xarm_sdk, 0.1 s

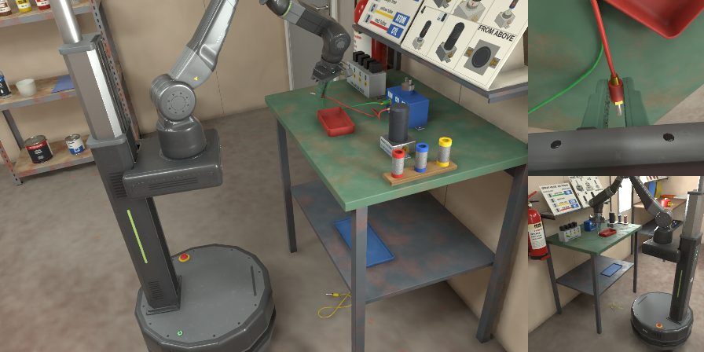R 559 201 925, -21 27 -94, -79 -61 1, 14. Base. Camera 249 -1279 1570, 4 84 -54, 99 -12 -11
arm.set_servo_cartesian([559.4, 200.8, 924.6, 179.6, 20.0, -52.5])
arm.set_gripper_position(105)
base.move(0.0, 0.0, 0.0)

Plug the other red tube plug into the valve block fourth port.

arm.set_servo_cartesian([566.9, 204.3, 928.7, 180.1, 20.1, -61.8])
arm.set_gripper_position(0)
base.move(-0.2, 0.0, 0.0)
